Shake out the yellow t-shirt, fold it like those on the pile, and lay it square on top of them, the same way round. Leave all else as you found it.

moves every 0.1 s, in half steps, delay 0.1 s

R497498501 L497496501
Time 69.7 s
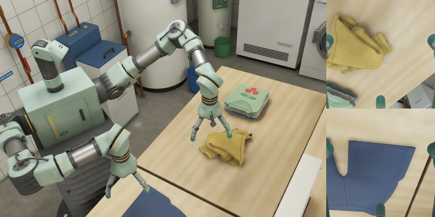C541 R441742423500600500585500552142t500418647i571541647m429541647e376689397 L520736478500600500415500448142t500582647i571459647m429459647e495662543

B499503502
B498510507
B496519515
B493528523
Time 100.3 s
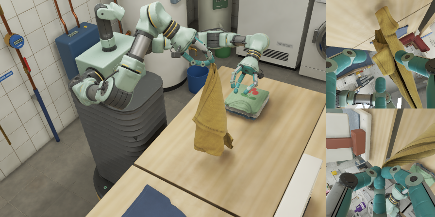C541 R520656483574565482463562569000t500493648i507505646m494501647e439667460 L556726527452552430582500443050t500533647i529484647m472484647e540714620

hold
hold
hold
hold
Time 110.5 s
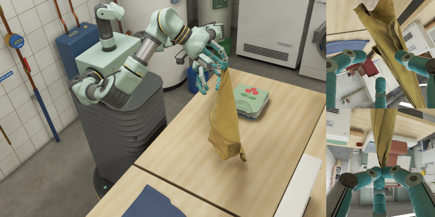C541 R530657475576562481551461576000t500494647i507505646m493501647e439665461 L523712513515557419598500518050t500533647i529484647m472484647e540705620

hold
hold
hold
hold
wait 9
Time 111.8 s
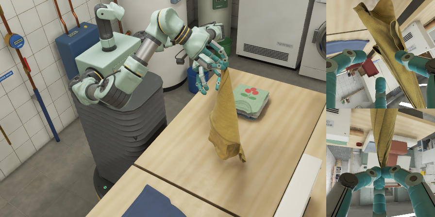C541 R530657475576562481551461576000t500494647i507505646m493501647e439665461 L523712513515557419598500518050t500533647i529484647m472484647e540705620

hold
hold
hold
hold
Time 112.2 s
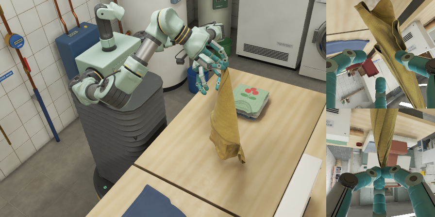C541 R530657475576562481551461576000t500494647i507505646m493501647e439665461 L523712513515557419598500518050t500533647i529484647m472484647e540705620

hold
hold
hold
hold
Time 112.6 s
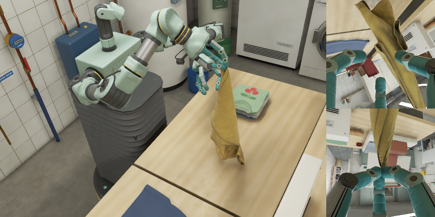C541 R530657475576562481551461576000t500494647i507505646m493501647e439665461 L523712513515557419598500518050t500533647i529484647m472484647e540705620

hold
hold
hold
hold
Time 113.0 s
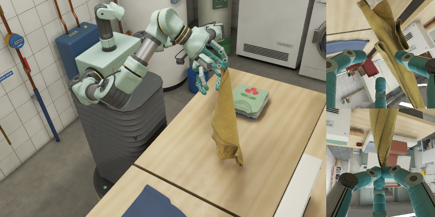C541 R530657475576562481551461576000t500494647i507505646m493501647e439665461 L523712513515557419598500518050t500533647i529484647m472484647e540705620

hold
hold
hold
hold
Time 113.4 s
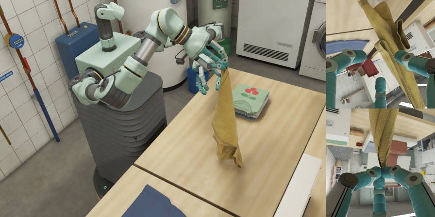C541 R530657475576562481551461576000t500494647i507505646m493501647e439665461 L523712513515557419598500518050t500533647i529484647m472484647e540705620

hold
hold
hold
hold
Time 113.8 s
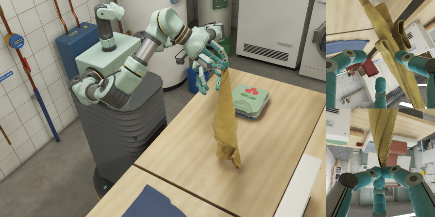C541 R530657475576562481551461576000t500494647i507505646m493501647e439665461 L523712513515557419598500518050t500533647i529484647m472484647e540705620

hold
hold
hold
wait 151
L499502491t500496500i497502500m503502500
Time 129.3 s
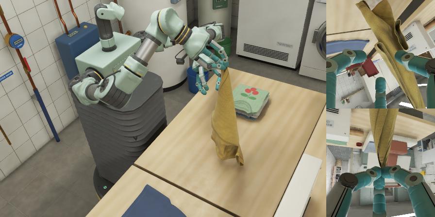C541 R530657475576562481551461576000t500494647i507505646m493501647e439665461 L523712513515557419598500518050t500533647i529484647m472484647e540705620

L501508481500502500500t500494498i493504498m507504498
L503512471500504500500t500497500i497501500m502501500e501510481
R498498499 L504514465498506499500t500494498i494504498m506504498
L501518460498508499500t500489496i488507495m512507495
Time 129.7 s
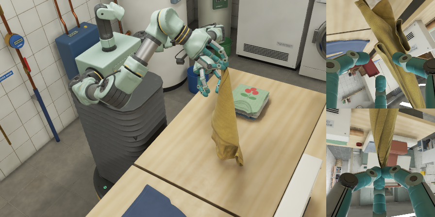C541 R530657475576562481551461576000t500494647i507505646m493501647e439665461 L524713510514557419599500517041t500528646i524486646m476486646e540706618

L498520456498508499500t500501501i501499501m499499501
L500520459498506499500
L500518459498506499500
L501516466
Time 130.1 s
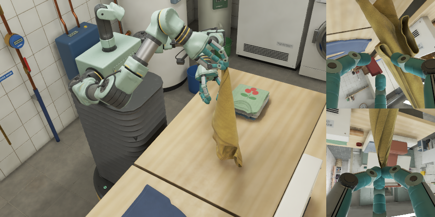C541 R530657475576562481551461576000t500494647i507505646m493501647e439666461 L524717502510556418599500512038t500527647i523486646m477486646e540709612

L499514471498504499500t500501500
L500508485i501500500
L499502493
hold
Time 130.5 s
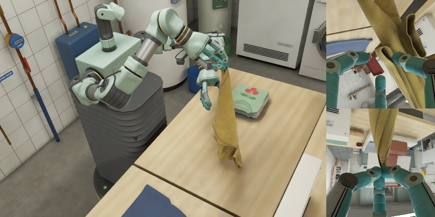C541 R530657475576562481551461576000t500494647i507505646m493501647e439666461 L524720497508555417599500510042t500529647i525486647m475485647e540712608

hold
L497498501
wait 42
L498502495500502500500
L498506488500504500500
L499512480500506500500
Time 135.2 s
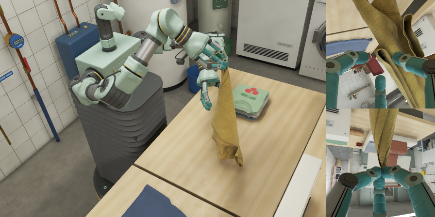C541 R530657475576562481551461576000t500494647i507505646m493501647e439666461 L524720497508555417600500510042t500529647i525486647m475485647e540712608

L502516475500506500500
L502518473501506498500
L501518472500506500500
L499516476500506500500
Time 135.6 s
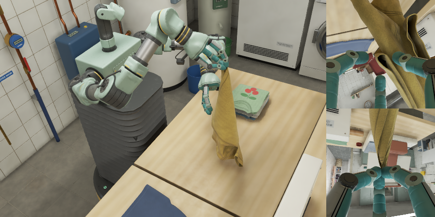C541 R530657475576562481551461576000t500494647i507505646m493501647e439666461 L525723493505556417600500506042t500529647i525486647m475485647e540715605

L499514480500504500500
hold
L498502495
L498498499
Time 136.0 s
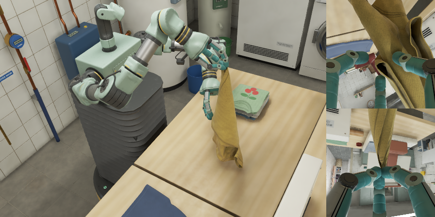C541 R530657475576562481551461576000t500494647i507505646m493501647e439666461 L525726489503556417600500503042t500529647i525486647m475485647e539717602

hold
hold
hold
hold
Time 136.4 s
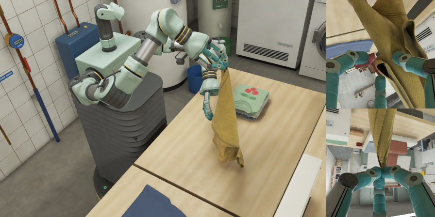C541 R530657475576562481551461576000t500494647i507505646m493501647e439666461 L525726489503556417600500503042t500529647i525486647m475485647e539717602

hold
hold
hold
hold
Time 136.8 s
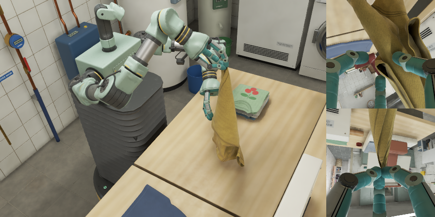C541 R530657475576562481551461576000t500494647i507505646m493501647e439666461 L525726489503556417600500503042t500529647i525486647m475485647e539717602

hold
hold
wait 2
L497494497t500495500i496502500m504503500
L499490493
